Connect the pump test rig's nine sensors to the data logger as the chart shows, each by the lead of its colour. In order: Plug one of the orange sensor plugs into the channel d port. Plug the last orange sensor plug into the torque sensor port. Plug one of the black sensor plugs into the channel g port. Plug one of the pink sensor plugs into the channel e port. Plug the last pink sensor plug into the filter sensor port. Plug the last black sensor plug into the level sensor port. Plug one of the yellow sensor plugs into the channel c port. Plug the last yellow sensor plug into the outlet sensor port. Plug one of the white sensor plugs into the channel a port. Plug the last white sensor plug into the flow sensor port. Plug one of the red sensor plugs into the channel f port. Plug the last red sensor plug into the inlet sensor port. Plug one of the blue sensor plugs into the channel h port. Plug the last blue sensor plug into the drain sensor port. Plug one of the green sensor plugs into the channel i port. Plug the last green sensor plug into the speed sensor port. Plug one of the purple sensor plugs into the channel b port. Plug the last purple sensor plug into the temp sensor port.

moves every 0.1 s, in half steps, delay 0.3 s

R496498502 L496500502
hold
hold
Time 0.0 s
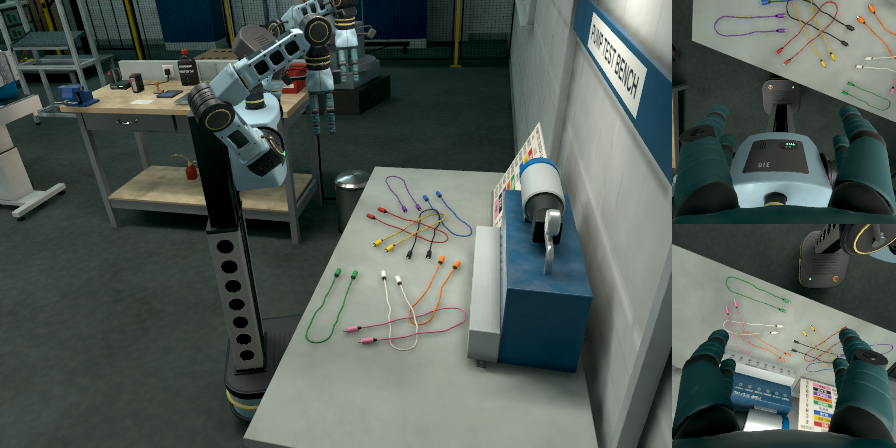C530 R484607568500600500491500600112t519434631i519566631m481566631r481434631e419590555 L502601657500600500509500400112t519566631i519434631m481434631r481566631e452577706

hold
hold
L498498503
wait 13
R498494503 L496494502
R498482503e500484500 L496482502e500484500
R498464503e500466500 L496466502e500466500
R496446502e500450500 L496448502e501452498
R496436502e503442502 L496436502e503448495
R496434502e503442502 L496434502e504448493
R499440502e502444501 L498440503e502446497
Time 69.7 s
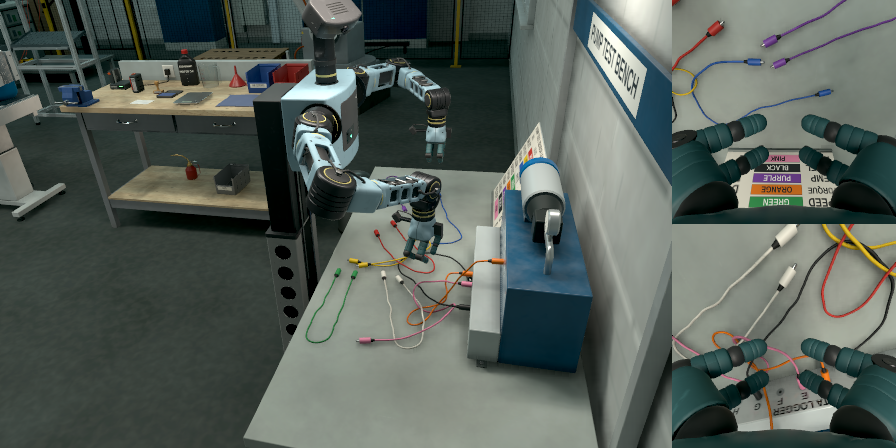C530 R543701548501600500565500576029t519478609i519523609m481523609r481477609e486624501 L574683665500600500526500596029t519523609i519477610m481477610r481523610e548623737

R453484465502584501500
R460488446502584501500
R466492435502584501500
R467494431502584501500
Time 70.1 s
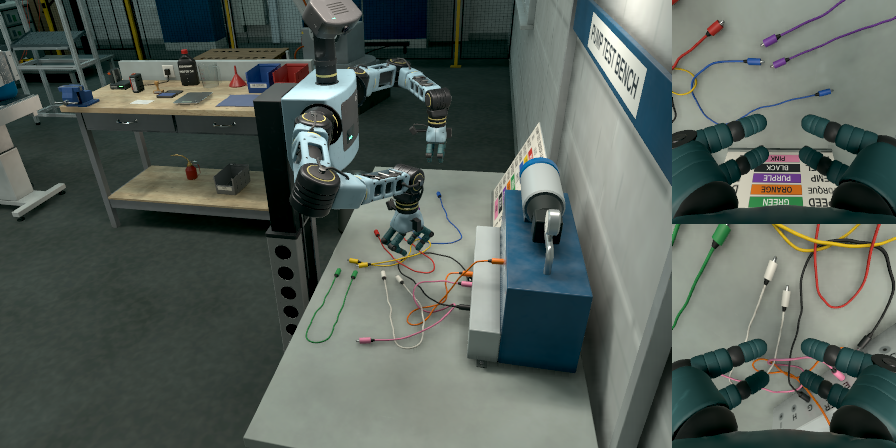C530 R533697547500600500593500536029t519478609i519523609m481523609r481477609e476622500 L574683665500600500526500596029t519523609i519477610m481477610r481523610e548623737

R467498431500584500500
R462498431499584502500
R461500430499584502500
R460498431499584502500
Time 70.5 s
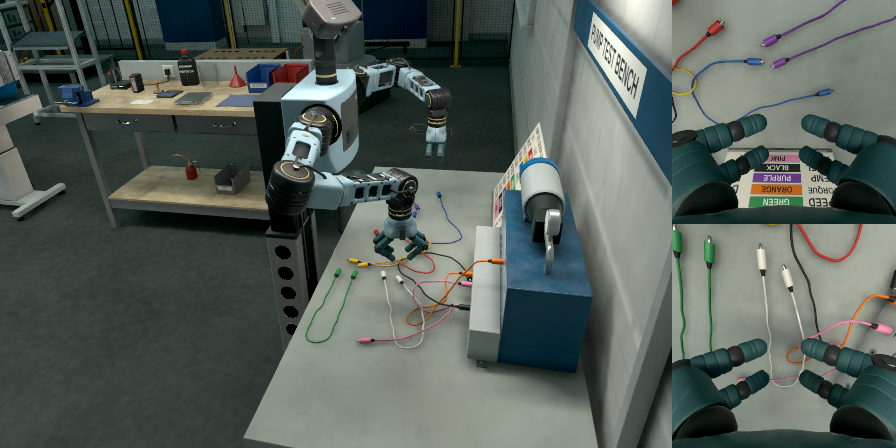C530 R528696536500600501599500489029t519478609i519523609m481523609r481477609e463619501 L574683665500600500526500596029t519523609i519477610m481477610r481523610e548623737

R459500429500584500500
R458498426500584500500e440490522
R458500419498584499500e442492526
R457502413497584501500e451496524
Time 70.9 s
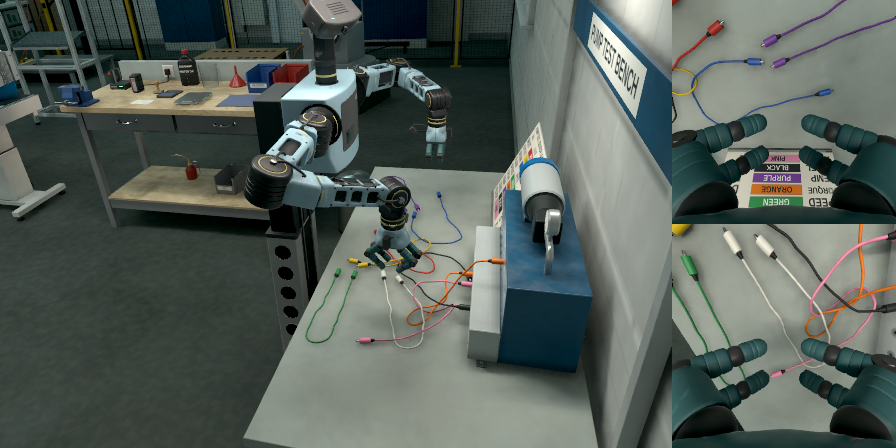C530 R522696524500600501583501444029t519478609i519523609m481523609r481477609e452616504 L574683665500600500526500596029t519523609i519477610m481477610r481523610e548623737

R455510408499584502500
R455518403500582500500
R459530413500574500500
R468542432497560501500
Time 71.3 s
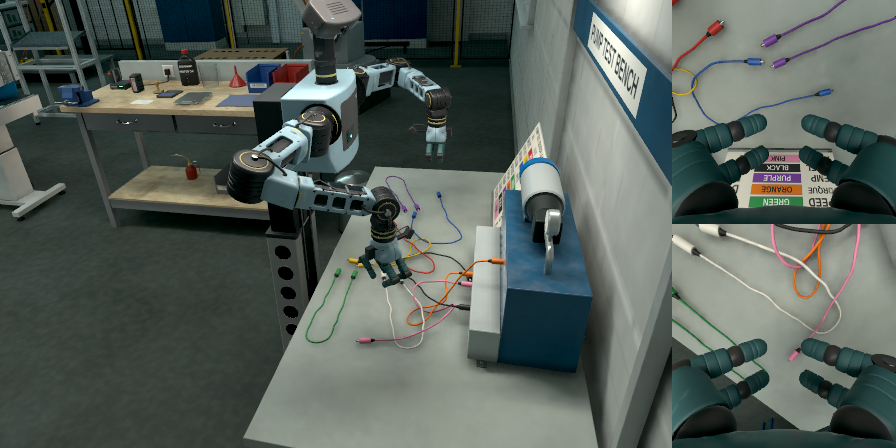C530 R516696510500600501548501412029t519478609i519523609m481523609r481477609e443615508 L574683665500600500526500596029t519523609i519477610m481477610r481523610e548623737

R481540458497542501500
R491528480
hold
R497502501498502499500
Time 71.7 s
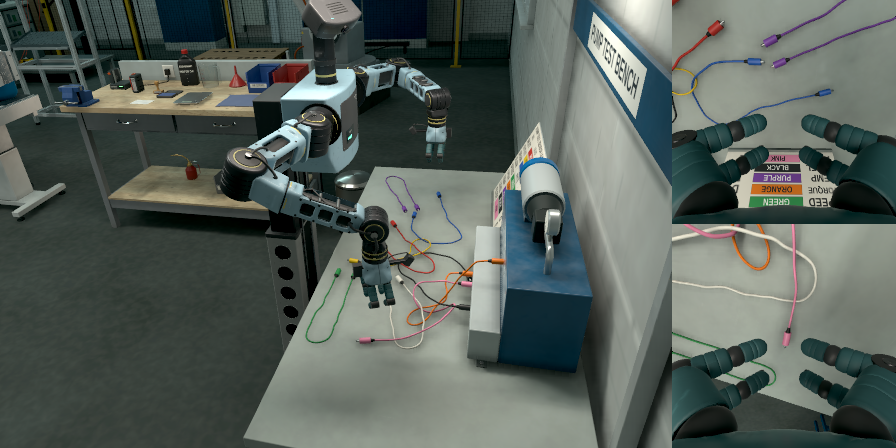C530 R510702498500600501512501401029t519478609i519523609m481523609r481477609e442615509 L574683665500600500526500596029t519523609i519477610m481477610r481523610e548623737

hold
hold
hold
hold
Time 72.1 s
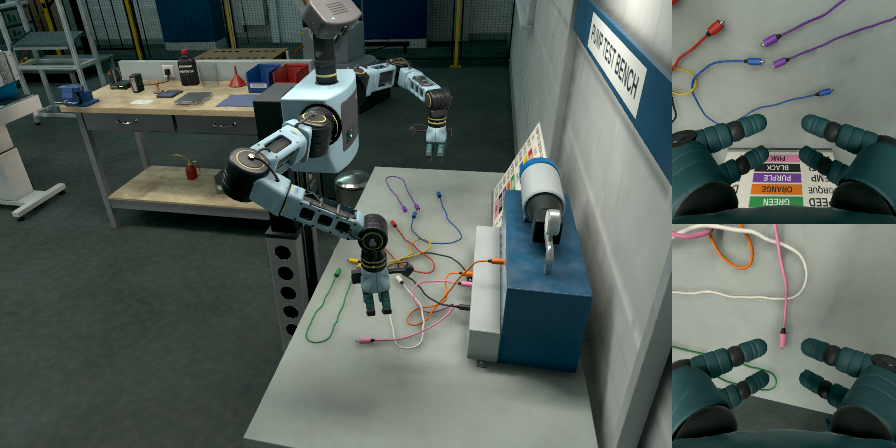C530 R510704497501600500508500400029t519478609i519523609m481523609r481477609e442615508 L574683665500600500526500596029t519523609i519477610m481477610r481523610e548623737

R496534502500506500500t500501500i500497499m500497499r500503499
R496570502500512500500t500506497i500490495m500490495r500510495
R495606504500514500500t500503499i500496498m500495498r500505498
R496620502498512499500t500508496i500489494m500489494r500511494
R496610502498508499500t500499502i500502503m500502503r500498503
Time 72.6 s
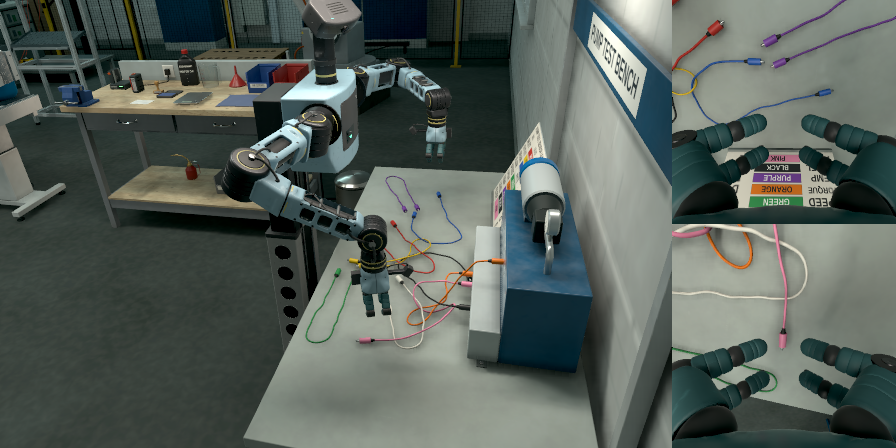C530 R510708497501600500505500400024t519479608i519520608m481520608r481480608e444615507 L574683665500600500526500596029t519523609i519477610m481477610r481523610e548623737

R496590502499506497500i500503503m500503503
R496560502r500494504
R496538502
hold
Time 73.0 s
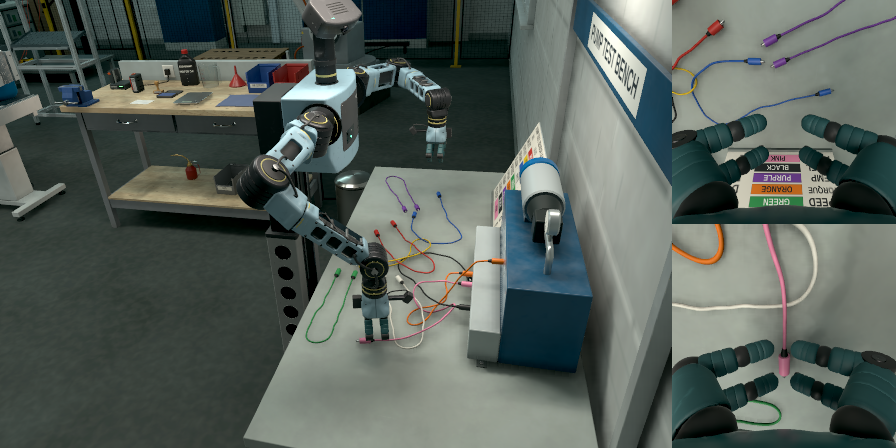C530 R510727497500600500500500400017t519482608i519516607m481516608r481484608e454618503 L574683665500600500526500596029t519523609i519477610m481477610r481523610e548623737

R499508502
hold
R499502502
Rm500501501
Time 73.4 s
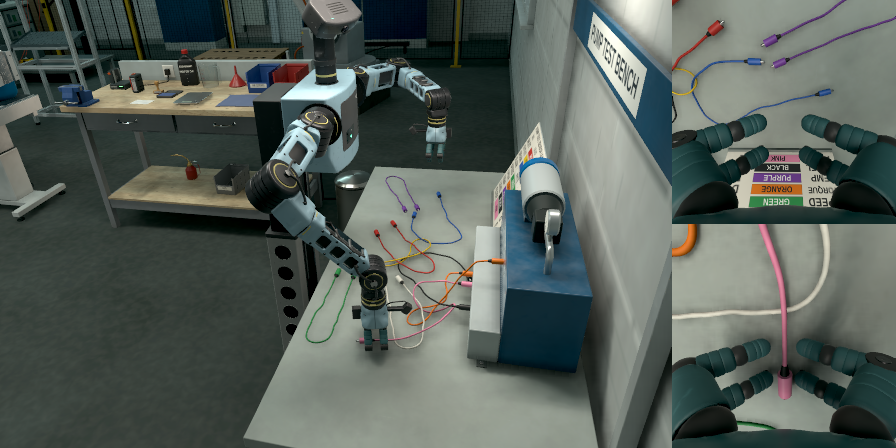C530 R509731497501600500499500400022t519481609i519519609m481518609r481481609e457620502 L574683665500600500526500596029t519523609i519477610m481477610r481523610e548623737

hold
Rt500505500i500495500m500496500r500504500
hold
Rt500505500
Rt500505501i500495501m500496501r500504501
Rt500505501i500496501m500496501r500504501
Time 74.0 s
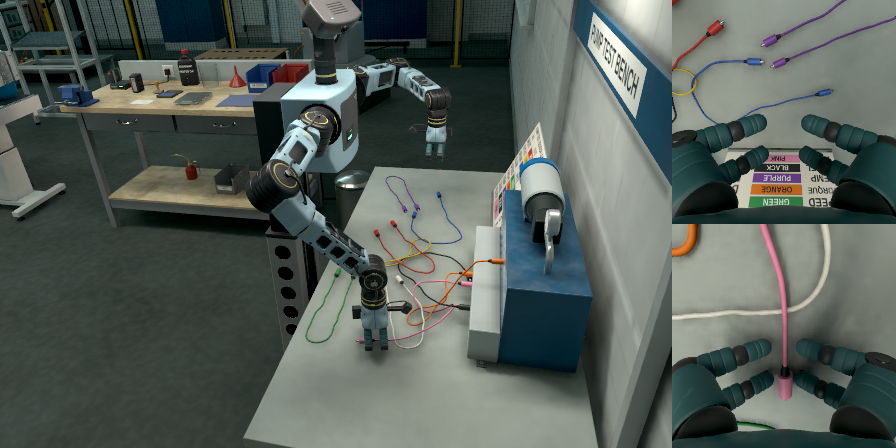C530 R510731497501600500499500400015t519484609i519516609m481516608r481484608e458620502 L574683665500600500526500596029t519523609i519477610m481477610r481523610e548623737

Ri500495501m500501501r500499501
Rt500505500i500495500
Rt500505500i500495500
Rt500505500i500495500
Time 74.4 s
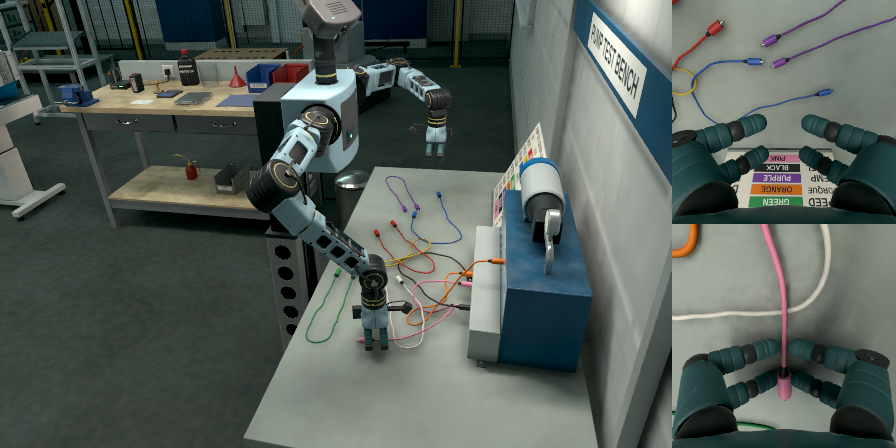C530 R510731497501600500499500400005t519490609i519511609m481514609r481486609e457620502 L574683665500600500526500596029t519523609i519477610m481477610r481523610e548623737

Rt500502499i500497499
Rt500506495i500491493m500491495r500509495
Rt500511490i500483485m500483487r500517487
Rt500514486i500479479m500479481r500521481
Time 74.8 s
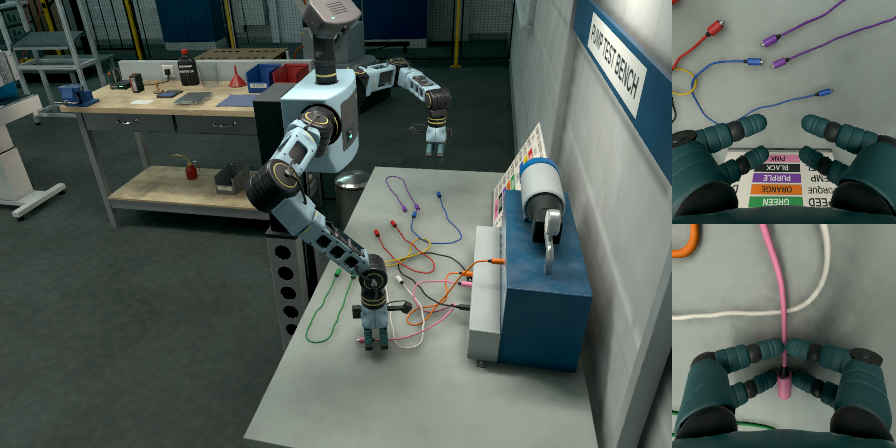C530 R510731497502600500499500400000t519493610i519509610m481515609r481485609e457620502 L574683665500600500526500596029t519523609i519477610m481477610r481523610e548623737

Rr500519482
R497488501t500512489i500482481m500481483r500519483
R499466502
R502432504i500482483e457486516
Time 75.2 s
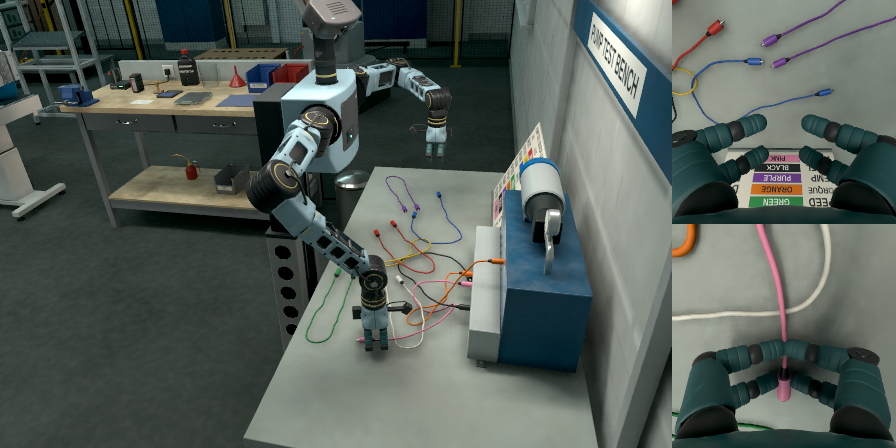C530 R510732497501600500499500400000t519495607i519506607m481512607r481488607e458620502 L574683665500600500526500596029t519523609i519477610m481477610r481523610e548623737

R512392507e442484523
R517372510e436486525
R520370510i500482482
R515398509
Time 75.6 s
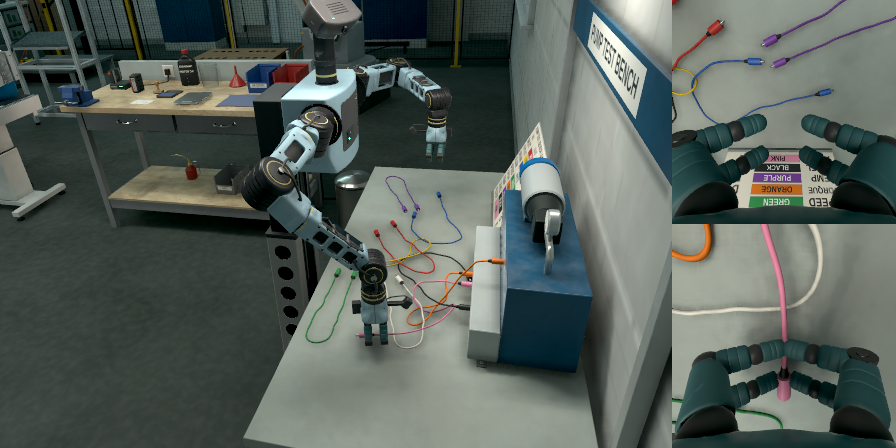C530 R510723497501600500499500400000t519495607i519506607m481512607r481488607e452618504 L574683665500600500526500596029t519523609i519477610m481477610r481523610e548623737

R510440506
R505472503
R502492501
hold
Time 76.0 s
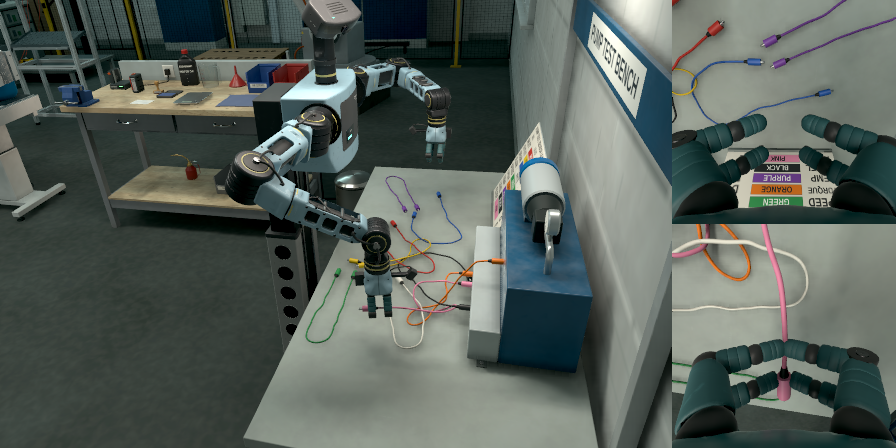C530 R513706498502600500499500400000t519495607i519506607m481512607r481488607e445616507 L574683665500600500526500596029t519523609i519477610m481477610r481523610e548623737

hold
hold
hold
hold
hold
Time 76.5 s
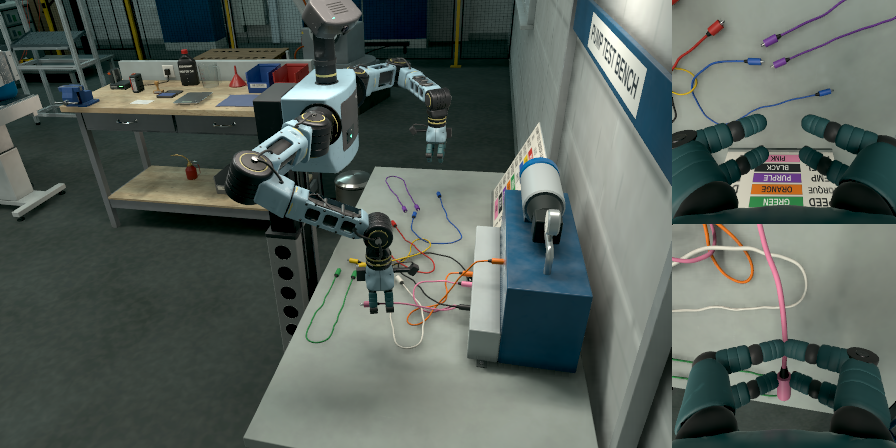C530 R513704498501600500499500400000t519495607i519506607m481512607r481488607e444616507 L574683665500600500526500596029t519523609i519477610m481477610r481523610e548623737

R508490502500484500500
R519480504500468500500
R529470506500446500500
R535464507500430500500
R534464509500420500500
R533464508500414500500
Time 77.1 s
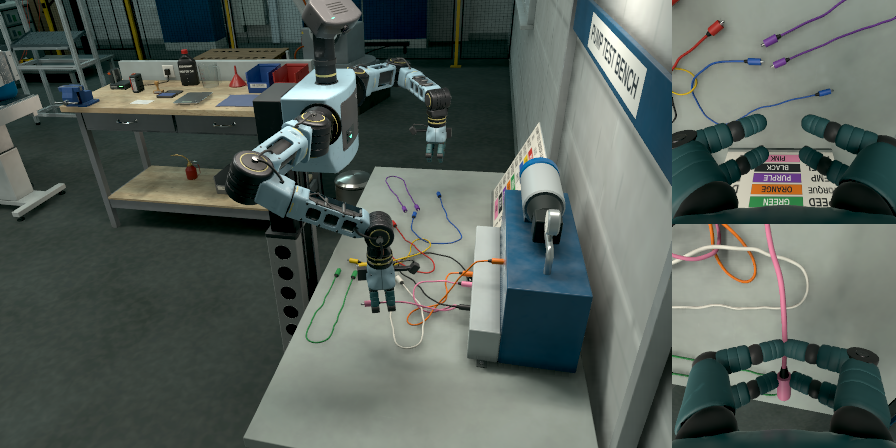C530 R515702499501600500509500400000t519495607i519506607m481512607r481488607e446616507 L574683665500600500526500596029t519523609i519477610m481477610r481523610e548623737

R530468509500412500500
R526470507500412500500
R526472507500412500500
R525474506500414500500
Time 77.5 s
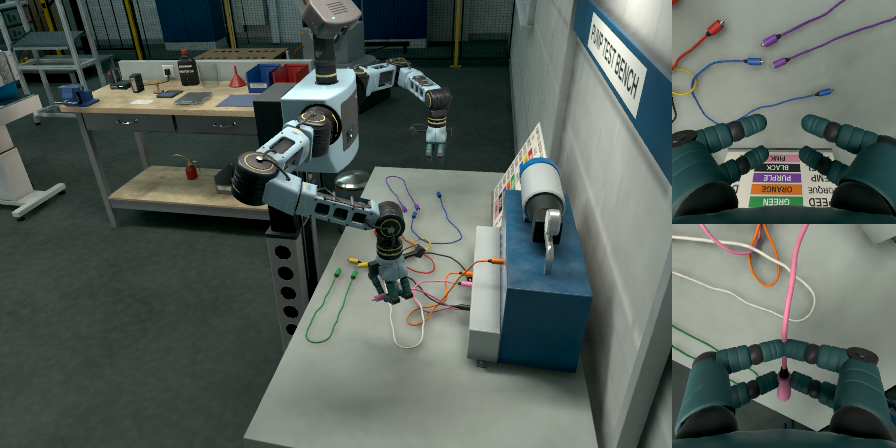C530 R521697500501600501552500414000t519495607i519505607m481512607r481488607e449616505 L574683665500600500526500596029t519523609i519477610m481477610r481523610e548623737

R523476504500414500500
R522476502500414500500
R522478499500412500500
R523480497500412500500
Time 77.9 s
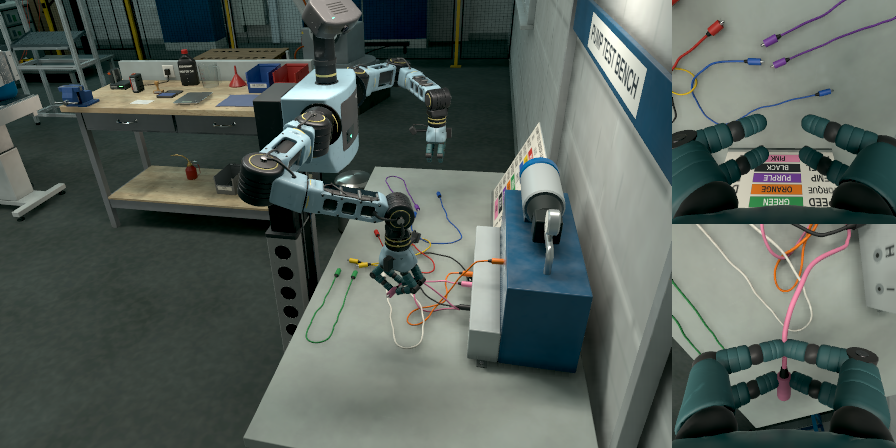C530 R525693501500600501583500444000t519495607i519505607m481512607r481488607e451616504 L574683665500600500526500596029t519523609i519477610m481477610r481523610e548623737

R521482496500412500500
R522486495500412500500
R526488492500414500500
R528492491500414500500
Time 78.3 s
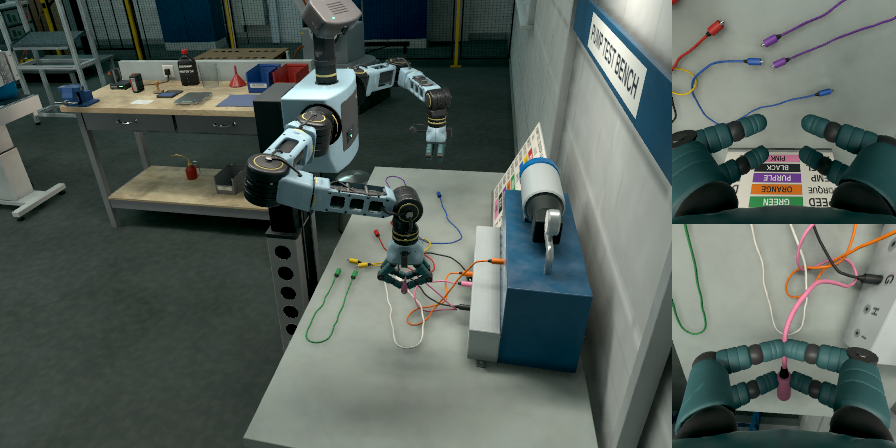C530 R529689500500600501600500497000t519495607i519505607m481512607r481488607e455616503 L574683665500600500526500596029t519523609i519477610m481477610r481523610e548623737

R531498488500414500500
R532502486500412500500
R534504483500412500500
R539506482500412500500
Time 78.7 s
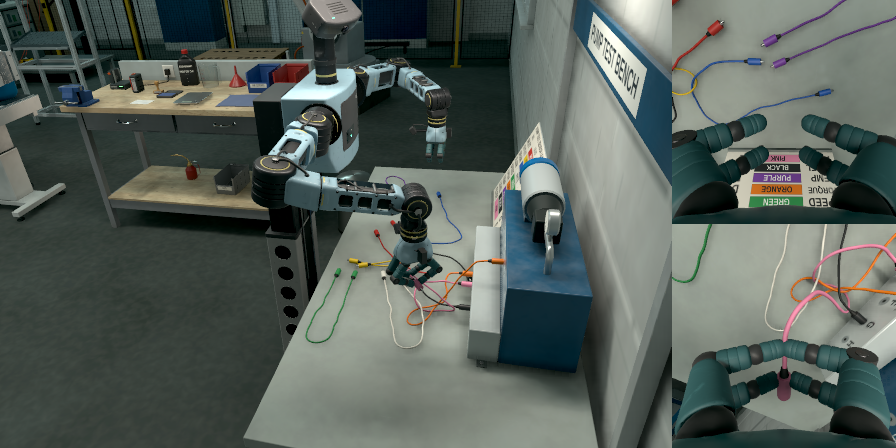C530 R534687499499600501589501545000t519495607i519505607m481512607r481488607e460617501 L574683665500600500526500596029t519523609i519477610m481477610r481523610e548623737

R546508478500412500500
R555512475498416499500e561508492
R584518469498438499500e588508493
R609522465498462499500
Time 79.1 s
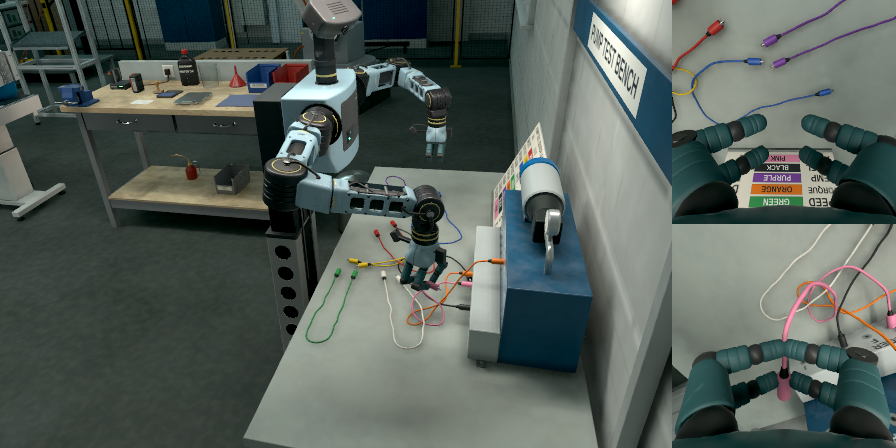C530 R540688496498600501557500582000t519495607i519505607m481512607r481488607e467618500 L574683665500600500526500596029t519523609i519477610m481477610r481523610e548623737

R613520468i500483483
R594516475
R558510486
R526504495
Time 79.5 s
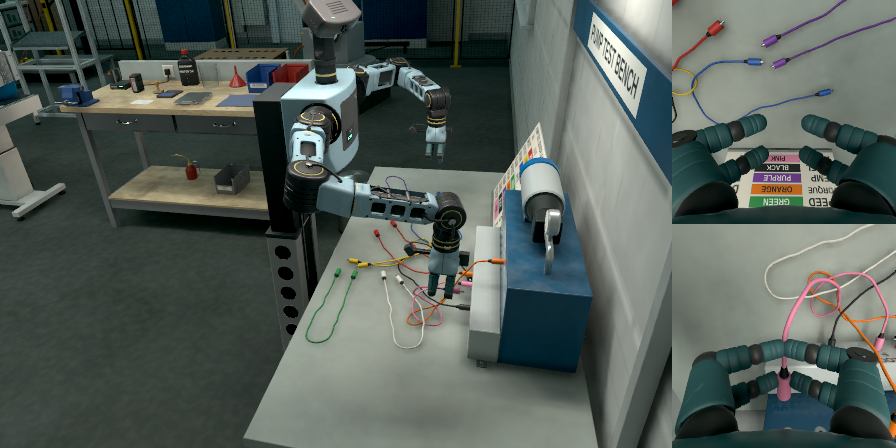C530 R551691492498600501527500596000t519495607i519505607m481512607r481488607e478620500 L574683665500600500526500596029t519523609i519477610m481477610r481523610e548623737

hold
R499498502499500497500
hold
hold
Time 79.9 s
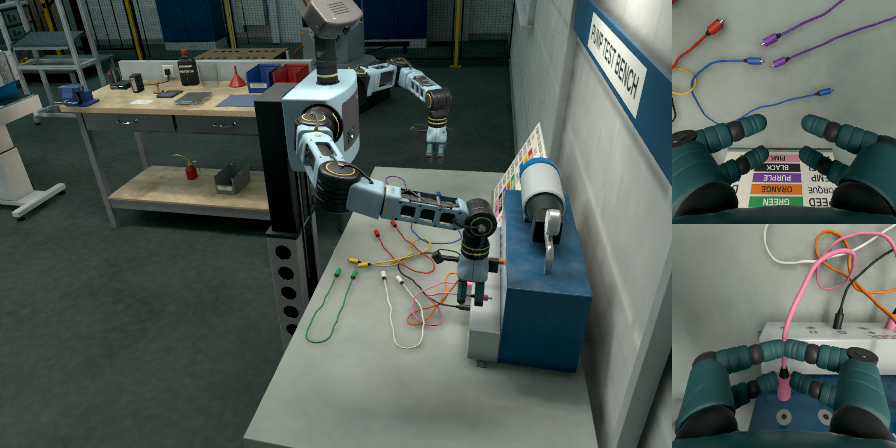C530 R564694488497600500525500597000t519495607i519505607m481512607r481488607e491621502 L574683665500600500526500596029t519523609i519477610m481477610r481523610e547623737

hold
hold
hold
hold
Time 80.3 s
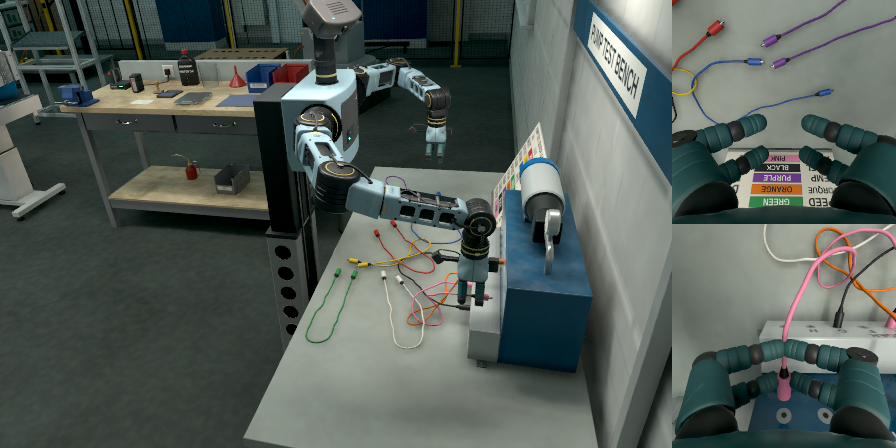C530 R564694488498600500525500597000t519495607i519505607m481512607r481488607e491622502 L574683665500600500526500596029t519523609i519477610m481477610r481523610e548623737

hold
R511496497
R523496493
R529496494
R526498495
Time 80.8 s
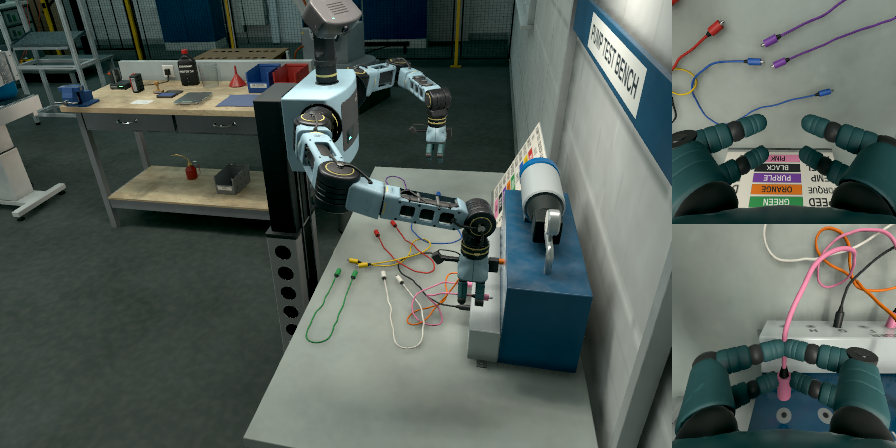C530 R564694488498600500525500597000t519495607i519505607m481512607r481488607e491622502 L574683665500600500526500596029t519523609i519477610m481477610r481523610e548623737

R521498496
R519496495
R519496495
R519498495
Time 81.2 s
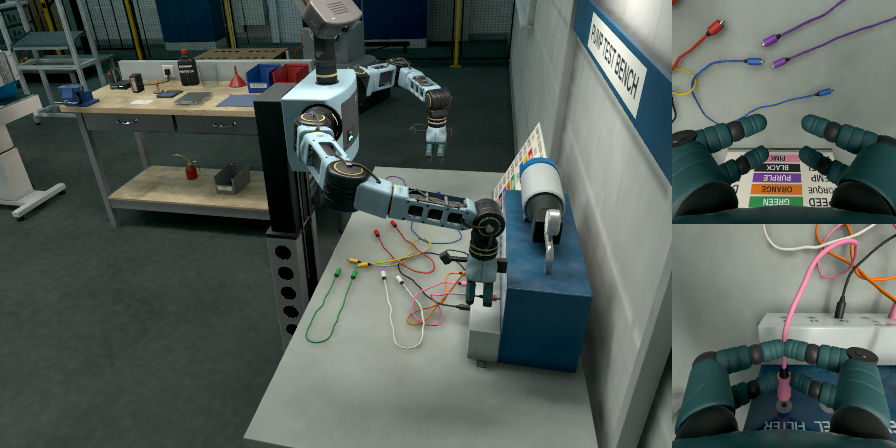C530 R569693487498600501525500597000t519495607i519505607m481512607r481488607e497622503 L574683665500600500526500596029t519523609i519477610m481477610r481523610e548623737

R523498493
R527500493
hold
hold
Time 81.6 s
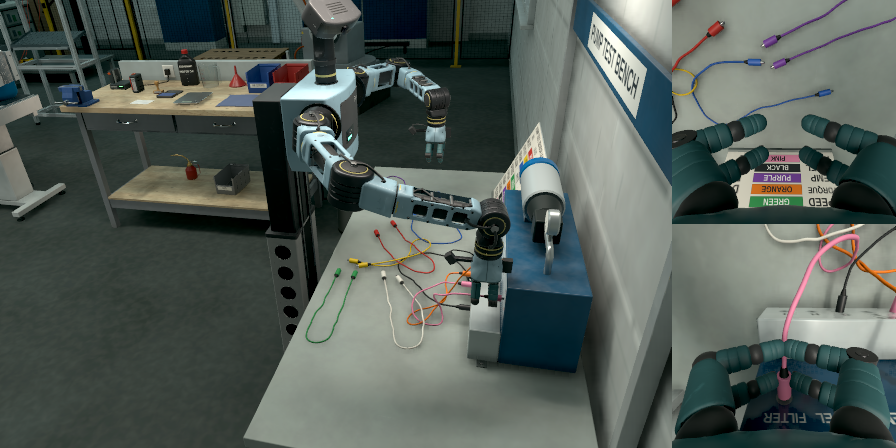C530 R571693486498600501525500597000t519495607i519505607m481512607r481488607e500623504 L573683665500600500526500596029t519523609i519477610m481477610r481523610e548623737

R504498498
R495498501
R495498501
R496498502500500500500
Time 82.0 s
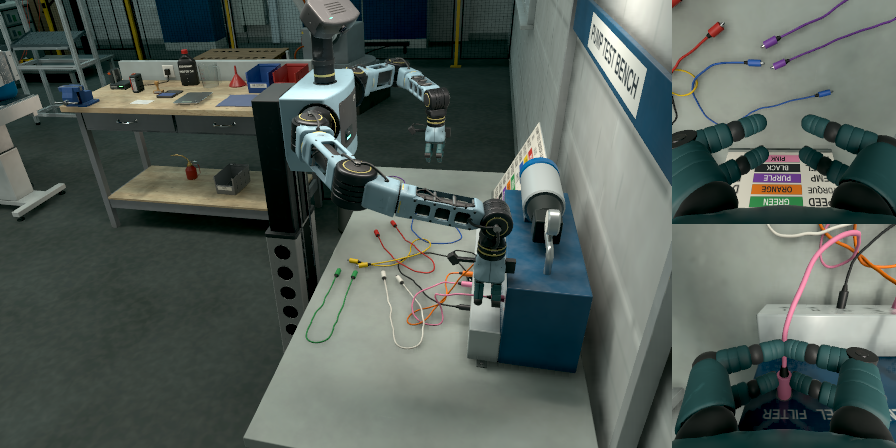C530 R572693486499600500525500597000t519495607i519505607m481512607r481488607e501623505 L573683665500600500526500596029t519523609i519477610m481477610r481523610e548623737

hold
hold
hold
hold
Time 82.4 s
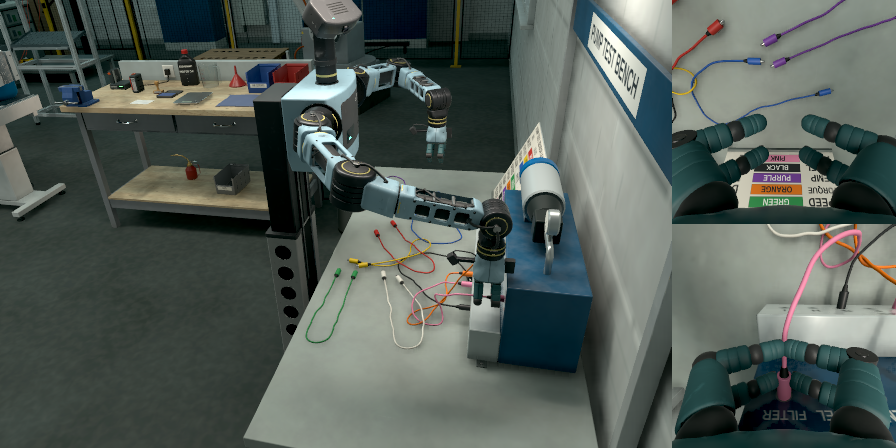C530 R572693486499600500525500597000t519495607i519505607m481512607r481488607e500623504 L574683665500600500526500596029t519523609i519477610m481477610r481523610e548623737

Rt500509491i500485485m500484486r500517485
Rt500499497i500497494m500493494r500507493
Rt500487501i500512500m500506500r500494500
Rt500486502i500517502m500510502r500490502
R497498501t500483503i500519503m500511502r500489502
Rt500491502i500512502
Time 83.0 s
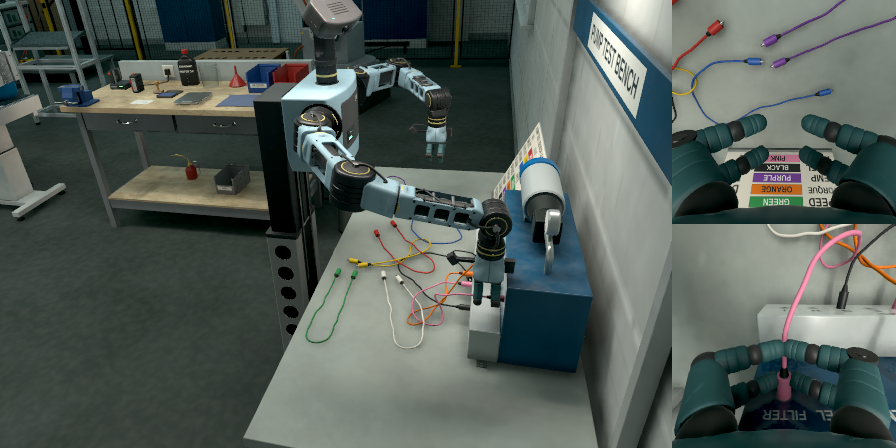C530 R572693486499600500525500597000t519492606i519507606m481513607r481487607e499623504 L574683665500600500526500596029t519523609i519477610m481477610r481523610e548623737

Rt500496501i500505501m500504501r500497501
Ri500500501m500501500
R491486504i500499500
R480462507
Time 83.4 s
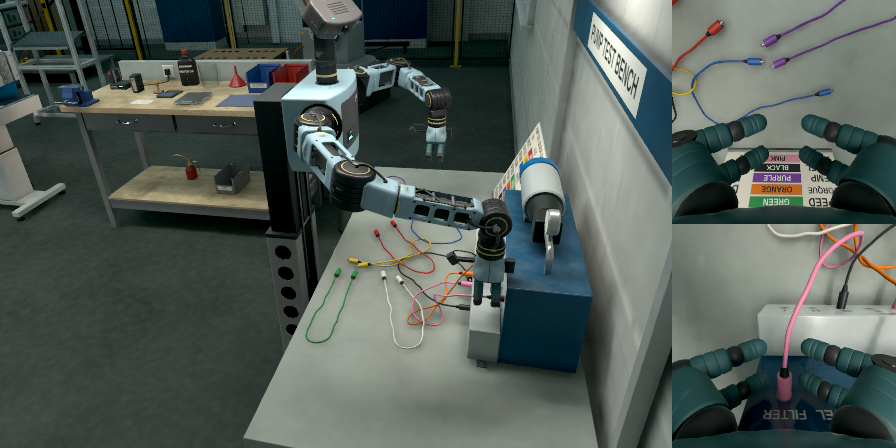C530 R572693486499600500525500597031t519477609i519524609m481523609r481477609e499623504 L574683665500600500526500596029t519523609i519477610m481477610r481523610e547623737

R451446515
R412444526500502500500
R380460544500506500500
R367478567502510501500
